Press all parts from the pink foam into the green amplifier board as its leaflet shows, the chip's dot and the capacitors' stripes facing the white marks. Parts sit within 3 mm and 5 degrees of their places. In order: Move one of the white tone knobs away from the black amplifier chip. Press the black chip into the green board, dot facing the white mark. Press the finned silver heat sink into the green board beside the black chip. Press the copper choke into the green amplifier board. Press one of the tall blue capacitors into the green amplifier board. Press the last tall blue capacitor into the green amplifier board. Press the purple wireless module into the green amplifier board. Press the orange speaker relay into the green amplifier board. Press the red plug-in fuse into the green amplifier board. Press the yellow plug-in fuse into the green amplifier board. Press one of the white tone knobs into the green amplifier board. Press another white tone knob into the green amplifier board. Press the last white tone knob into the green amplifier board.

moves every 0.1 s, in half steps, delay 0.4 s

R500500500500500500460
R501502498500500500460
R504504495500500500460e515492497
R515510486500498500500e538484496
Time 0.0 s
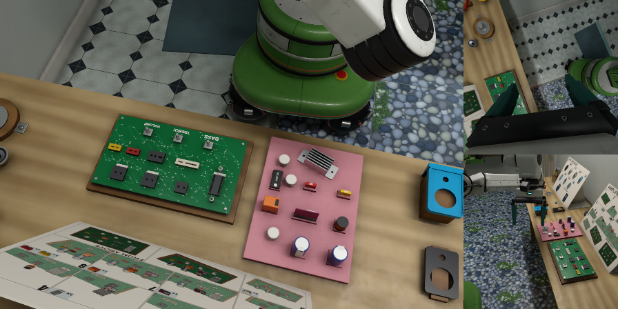C562 R470608391473594521539490592094e550602347

R526516473499496502460e562484495
R539526457497494503460e588488499
R548532447497492503460e588508508
R554538441497490503467e586534516
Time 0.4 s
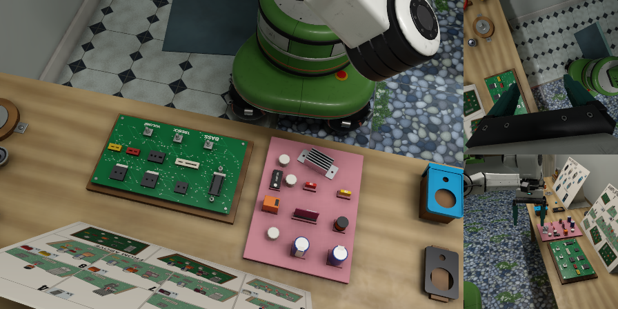C562 R471609389473594521539490592080e554600347

R555546439497490503500e587542522
R557552440499490502500e597522525
R556556438499490502500e592524531
R556558438497490503500
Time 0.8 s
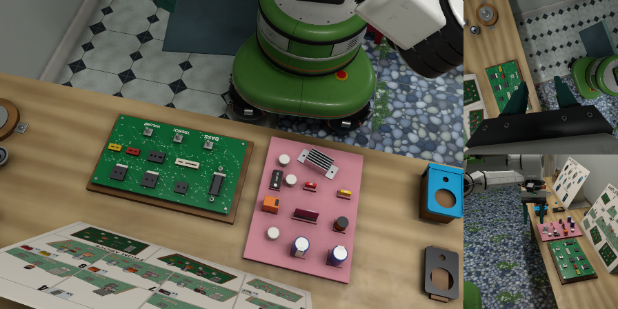C562 R481616379469593518534493594044e571602348

R557564440497490503500
R557564440496490502500
R555566439496490502500
R555566439497490503500
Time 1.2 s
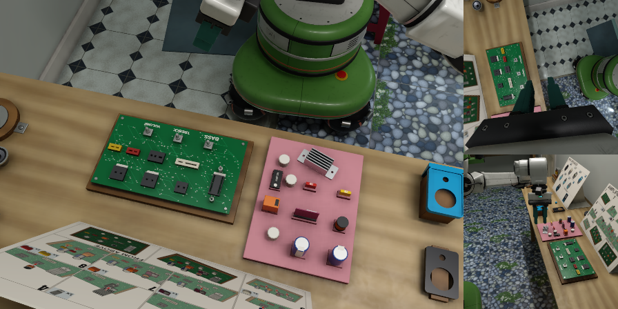C562 R493628366466593515527494596029e590609355

R555566439497492503500
R556562438497492503500
R556560438497490503500
R557556440497490503500
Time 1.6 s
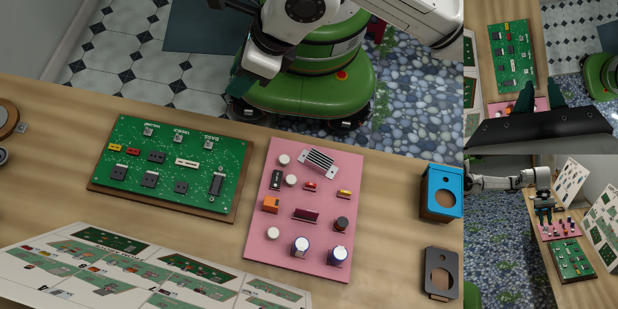C562 R504642353463592511520497598029e603621366

R557552440497490503500
R552546442497490503500
R547542448497492503500
R537534460499494502500e506518521
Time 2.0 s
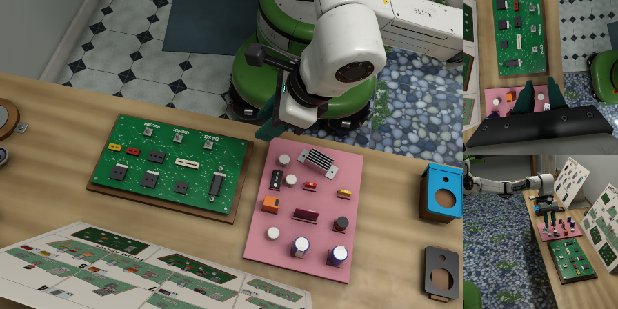C562 R516655341460592507514498599029e611628376

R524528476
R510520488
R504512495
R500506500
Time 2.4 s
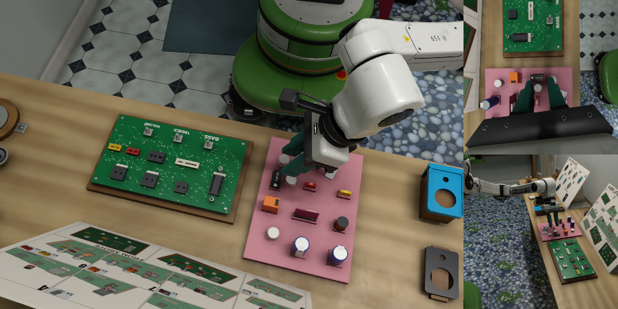C562 R526664330458591504508500600029e614632382

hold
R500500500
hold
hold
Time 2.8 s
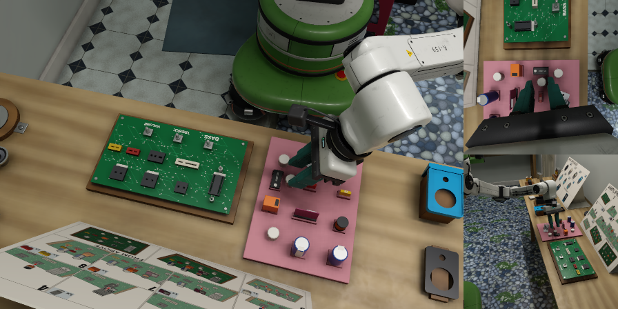C562 R527667328458591504508500600029e614634383

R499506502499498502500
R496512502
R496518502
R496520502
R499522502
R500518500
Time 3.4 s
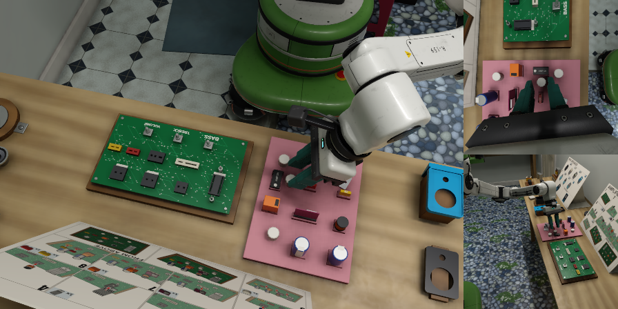C562 R527668328458590503507500600029e614635383

R501514498
R500508500
R499504502
hold
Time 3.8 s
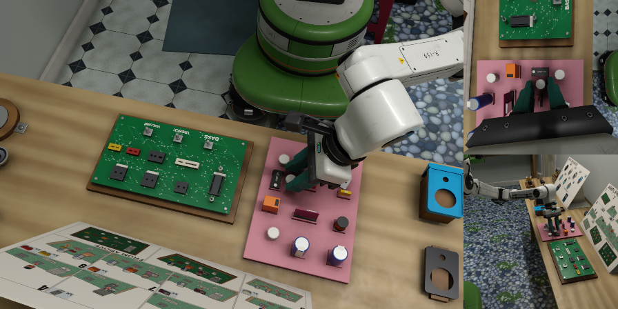C562 R527673328457590503507500600029e613637385

R500500500
R500500500500500500471
hold
hold
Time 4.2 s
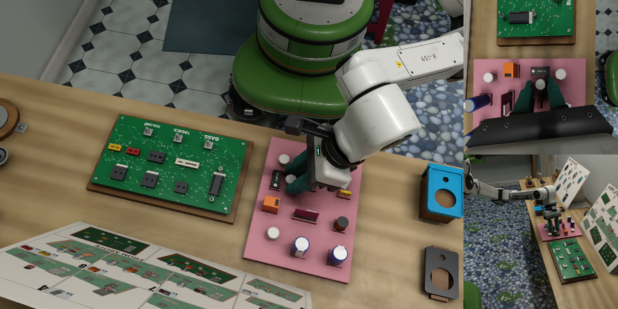C562 R527674328458590503507500600029e613637385

R500498500
hold
hold
hold
R500492500
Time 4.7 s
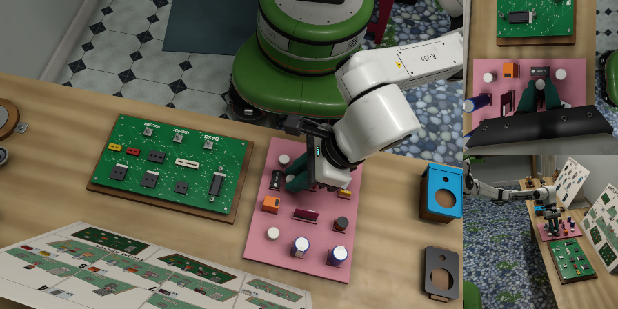C562 R527674328458590503507500600019e613637385

R500484500
R500476503
R502472504
R507474514
R512480529
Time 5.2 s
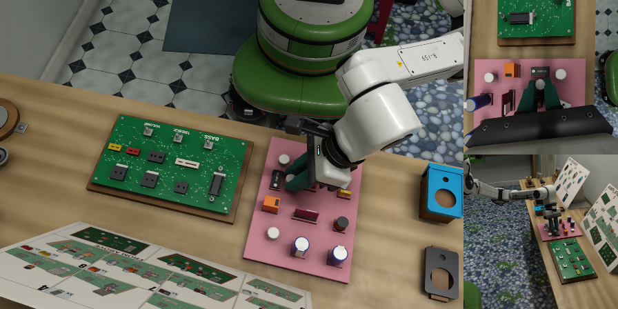C562 R527672328457590503507500600019e613637384

R518492550
R522502561
R522510561e521524552
R519514548e515524547
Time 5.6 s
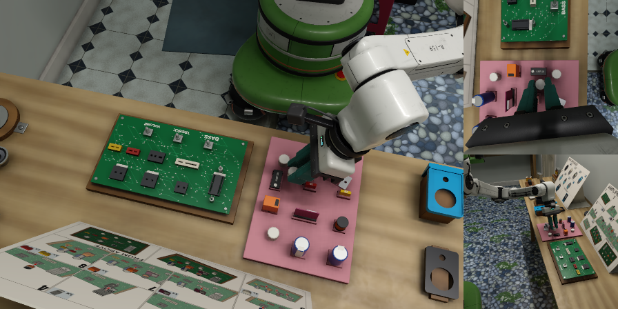C562 R528667331458591503507501600019e615635385

R511516530
R505516515
R502514504
R502510501
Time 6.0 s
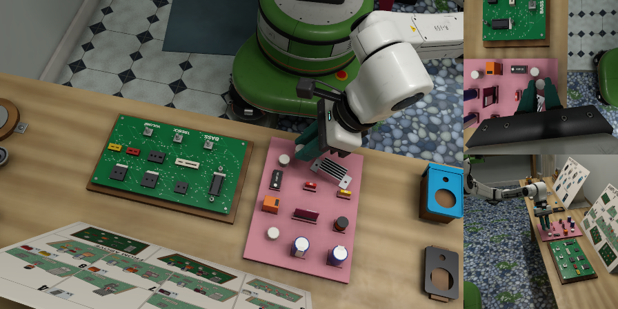C562 R532669343457590502507501600019e620639396

R500504500
hold
hold
R500504500
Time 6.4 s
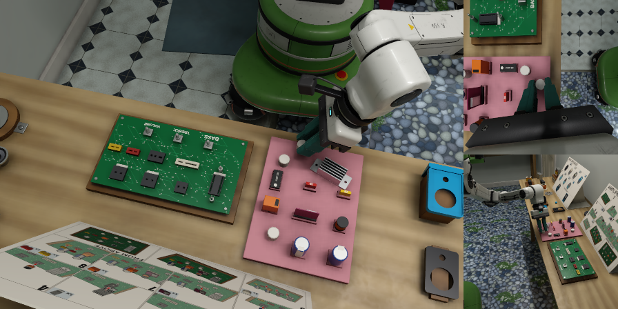C562 R533672345458590503507500600019e620641398

R500510500
R500510500
R500506500
hold
R500500500501502498514
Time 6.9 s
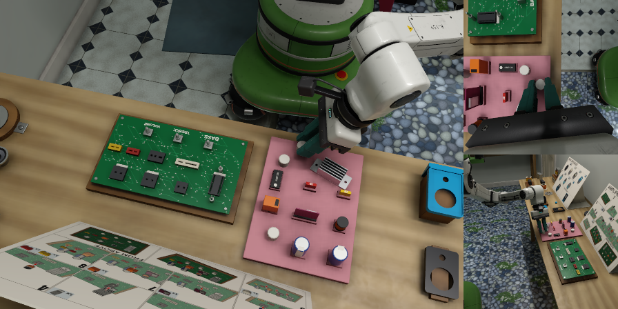C562 R533673345457590503507500600019e620641399

R500500500501502498511
hold
hold
hold
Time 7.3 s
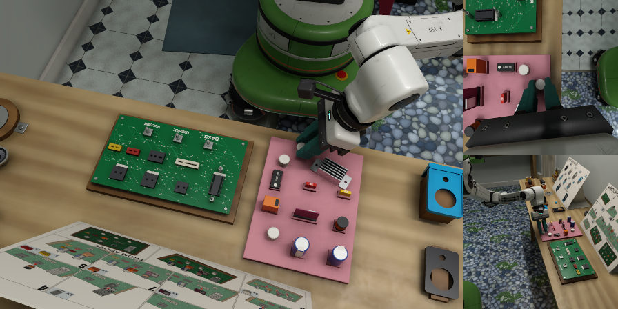C562 R533674345458591503508500600019e620641399

hold
R500498500
R500488500
R498476499497502500500
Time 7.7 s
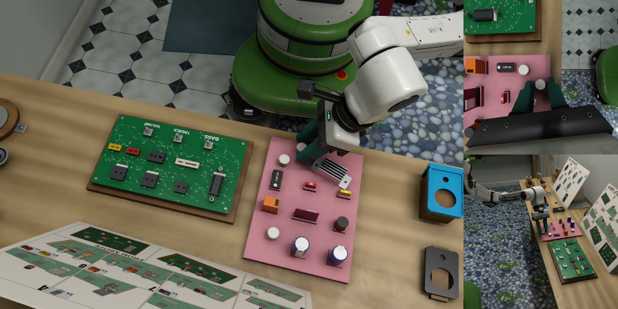C562 R533674345458591504508500600030e620641398

R497464497494510498500
R492456493490522494500
R488458487482540490500
R484470481476556488500e490454441
R481486479476566485500e483456440
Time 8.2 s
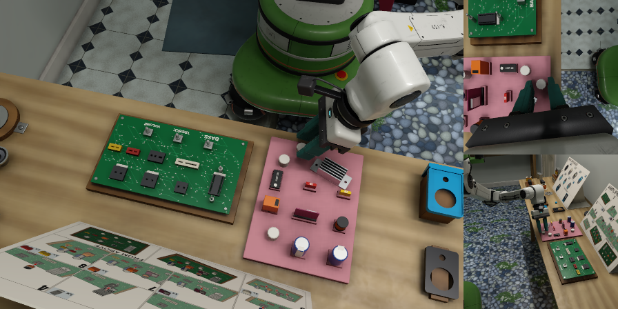C562 R533670345459591503511502599030e621639396

R480498477476570485500
R480504477477572483500
R481506476479574482500
R480506477482574482500
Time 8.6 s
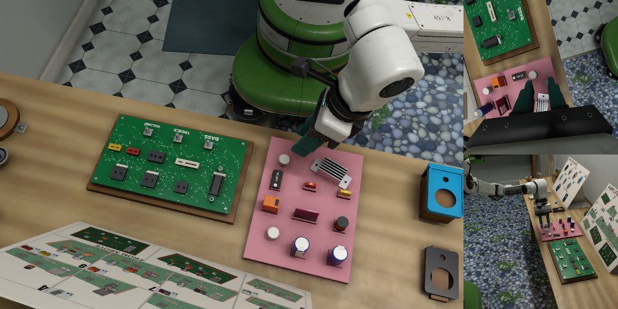C562 R530663341468595503546513588030e619629384

R480508477485576484500e465462452
R480510477487576484500e463464455
R481508476489574482500e458466456
R483508480492568482500
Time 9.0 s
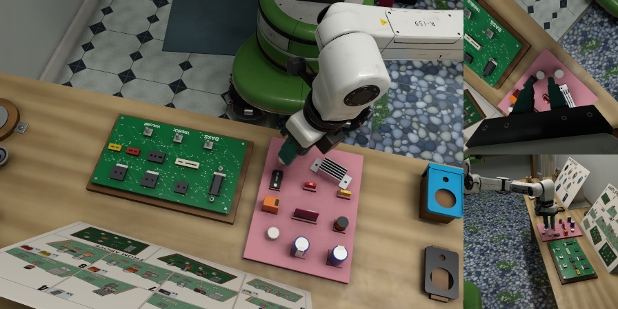C562 R526665336482598502586515549030e613619372

R486508483495560485500
R490506487498544490500
R494504492500526494500
R497504497500510497500
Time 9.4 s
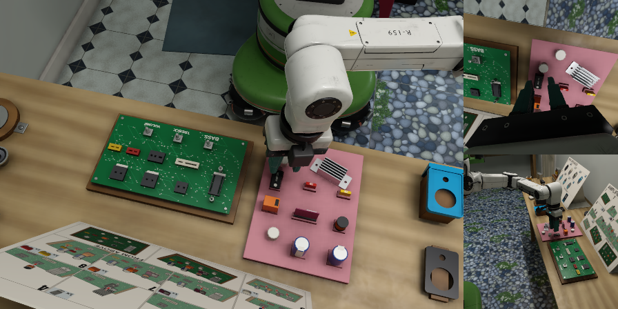C562 R522667331495600501600505497030e605612363

hold
R500500500
hold
hold
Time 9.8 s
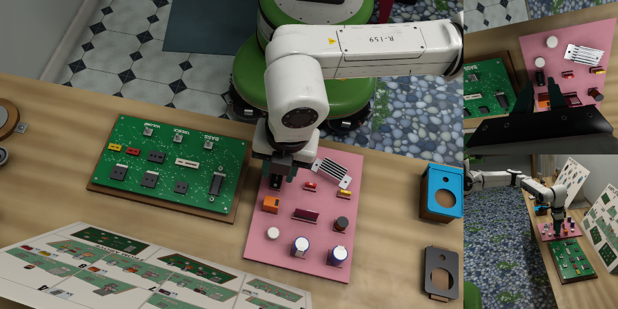C562 R520668329500600500597500475030e601608359

R499508502
R499518502
R500526500500502500500
R500526500
R500520500
R500514500499500502470
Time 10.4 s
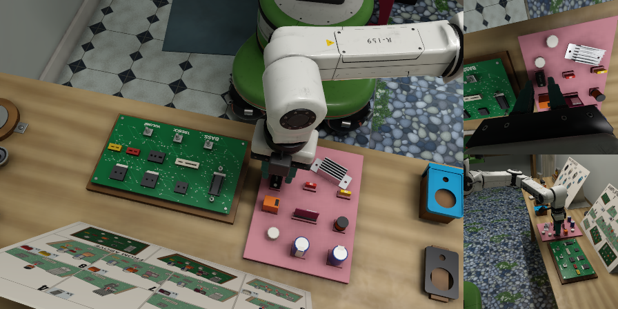C562 R520670330500600500597500475030e600609360

hold
hold
hold
hold
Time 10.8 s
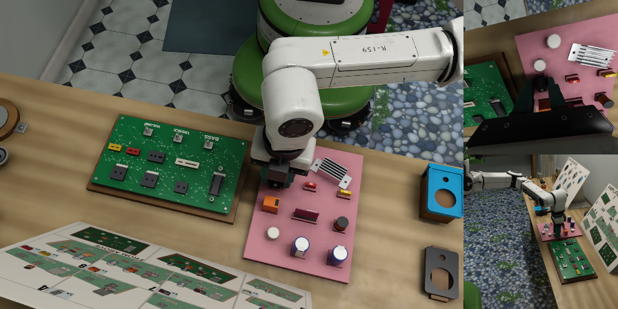C562 R520674329500600500597500475030e600612360

hold
hold
R500490500500498500500
R499478502500496500500
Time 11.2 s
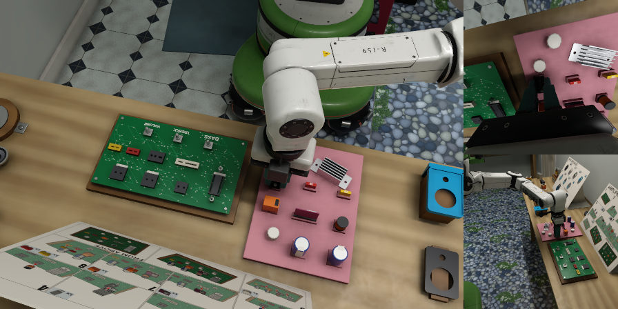C562 R520675329499600500597500475016e600612360

R496466502500486500500
R493458499501472498500e491492492
R486462498501452498500
R479472497500432500500
R474484496500420500500
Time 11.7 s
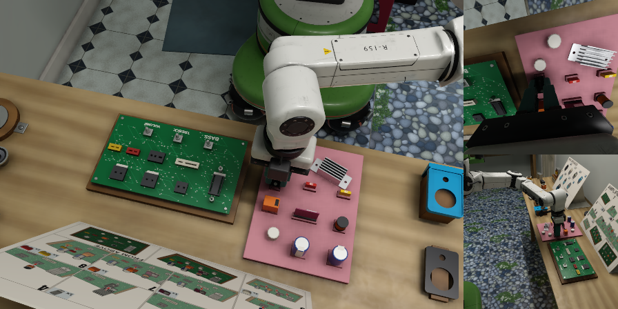C562 R520672330499600500597500477015e601610360

R473494498500414500500e471522494
R473500498500412500500
R473500498499412502500
R474500496499412502500e475498489
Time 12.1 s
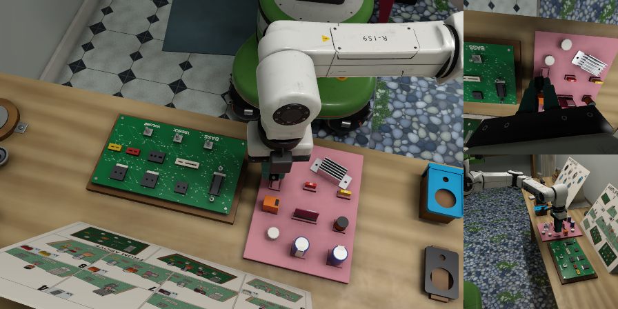C562 R517665329500600500599500516015e597610358

R473500498500412500500e476490488
R473500498500412500500
R471498496499410502500
R474498496499410502500e474508493
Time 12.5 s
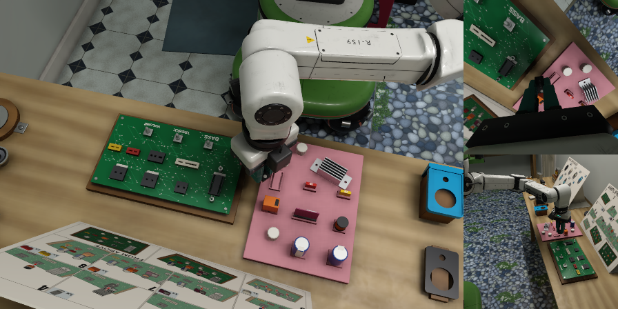C562 R511665328500600500570500571015e591614357

R473500498500412500500e478490489
R473500498500412500500e475492489
R473498498502412501500
R474498496499410502500
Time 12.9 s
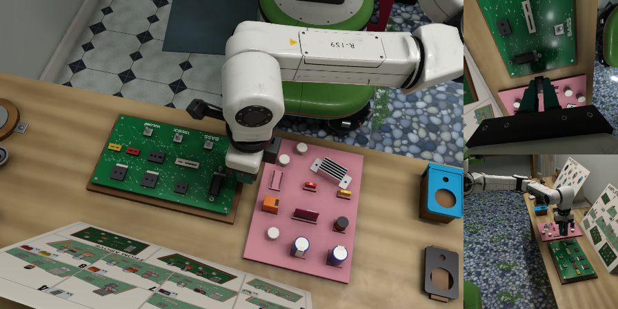C562 R505665328500600500513500599015e586615355

R474500496499410502500e475494492
R473502498500414500500e477490490
R476502498500418500500
R480506499500432500500
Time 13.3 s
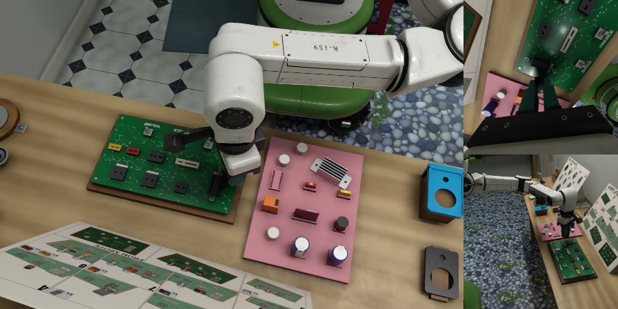C562 R500664327500600500451500587015e580615353

R486508498500448500500
R490510499500470500500
R496508499499488502500
R500506500499496502500
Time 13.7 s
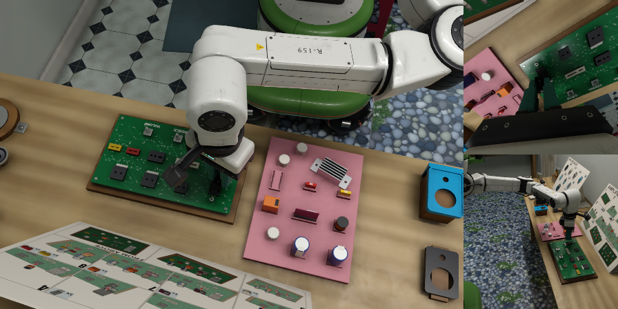C562 R494665326500600500410500543015e575615352

R500504500
R499502502
hold
hold
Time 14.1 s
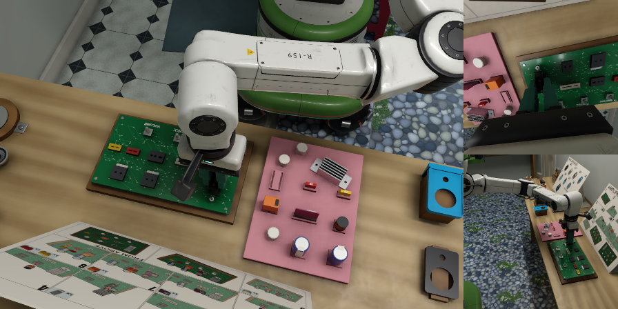C562 R493667326500600499403500525015e574617353

hold
hold
hold
hold
R502504501501500498500
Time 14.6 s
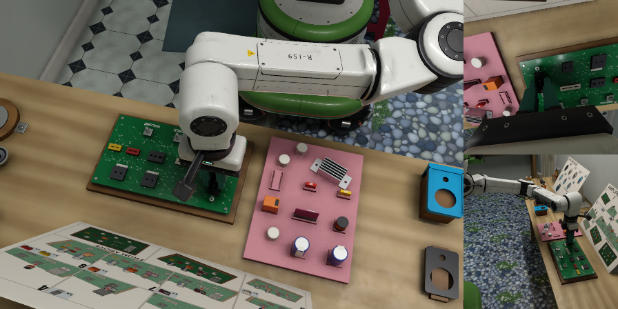C562 R492668326500600499403500525015e574617353

R503508500
R502510501
R500510500
R500510500
R500510500
R500512500
R500512500
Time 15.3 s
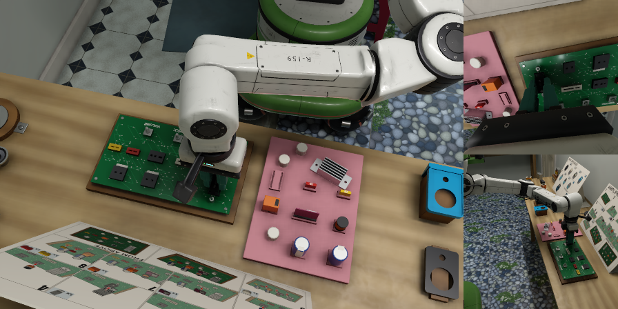C562 R493669326500600500403500525015e574618353

hold
hold
R500504500
R500500500500500500514
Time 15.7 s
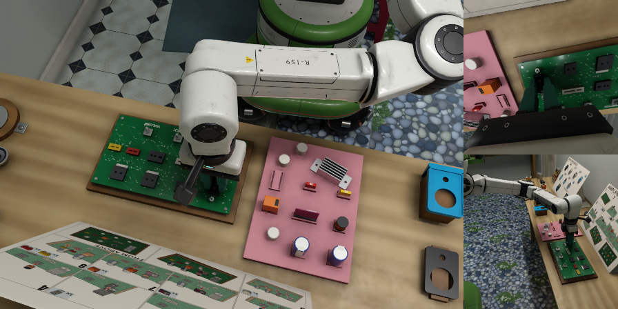C562 R493671326500600500403500525015e574619353

R500500500500500500510
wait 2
R500498500
R500492500
R502484501500498500500
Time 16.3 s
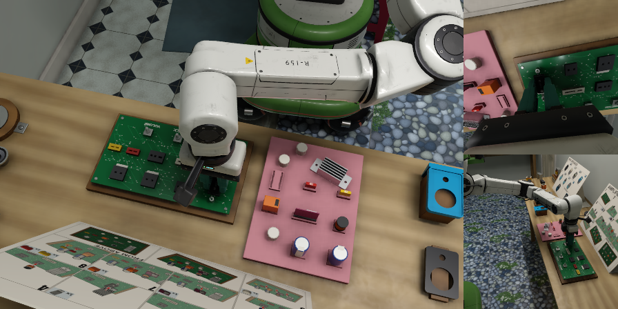C562 R493672326501600500403500525025e574619353

R507476501500496500500
R514472502498490499517
R534474503495476493500e525468495
R557482507491462489500e542458497
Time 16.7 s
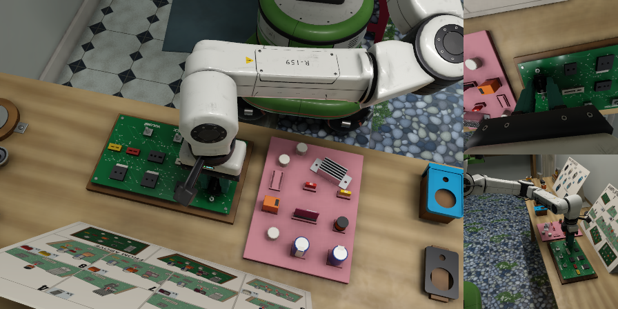C562 R493670326500600500403500525025e574618353

R582490509486448485500e560452501
R596498514482438484500e567446505
R605500513478432486500e569452512
R607502513475430486500e568454516
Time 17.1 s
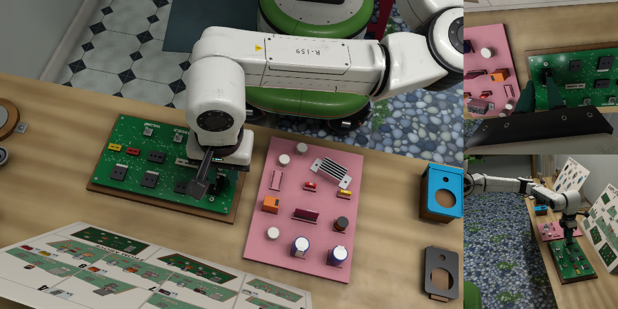C562 R500665327505600497400505508029e579612352

R607504513474432488500e559450517
R603502512471434491500e554444517
R596500511470440492500e553460522
R583502511473448495500
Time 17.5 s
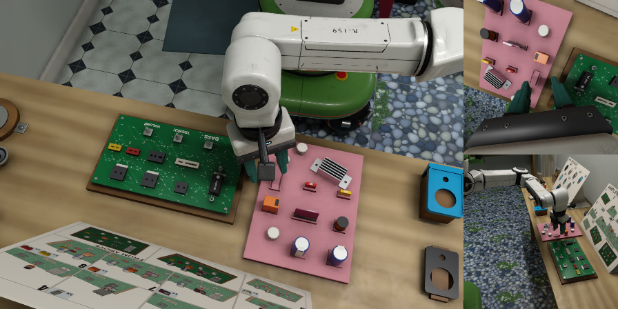C562 R521665330519597487409512461042e594602355

R559502508480462496500
R534502506489478498500
R516500503494490498500
hold
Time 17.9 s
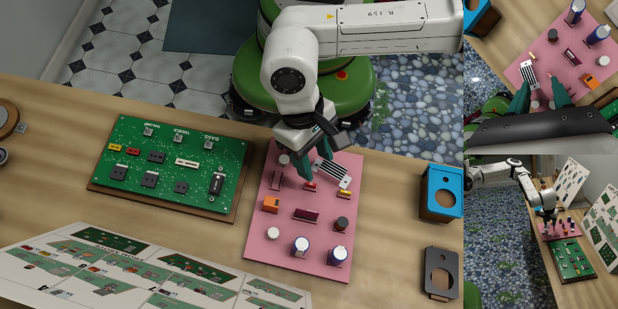C562 R541666332532592478435504424042e605595359

R500500500
hold
hold
hold
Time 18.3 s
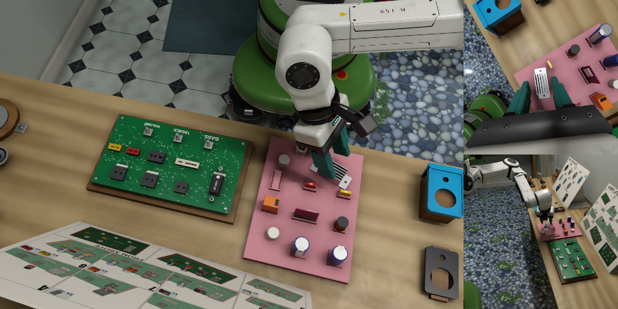C562 R546666333535590476443500418042e608596361

R498508499500502500500
R498520499
R500528500502502501500
R500530500
R500524500
R499516502500500500460
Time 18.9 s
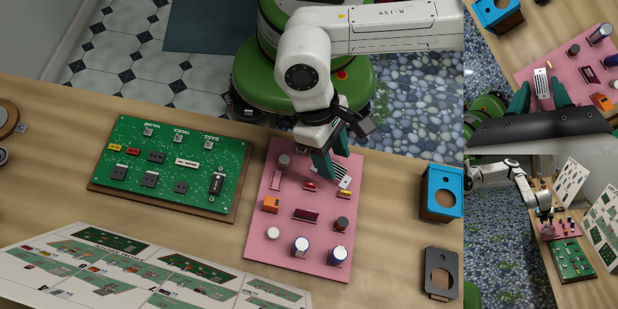C562 R546668333535590476442500418042e608597361

R500506500500500500460
R500502500500500500460
hold
R500498500500500500464
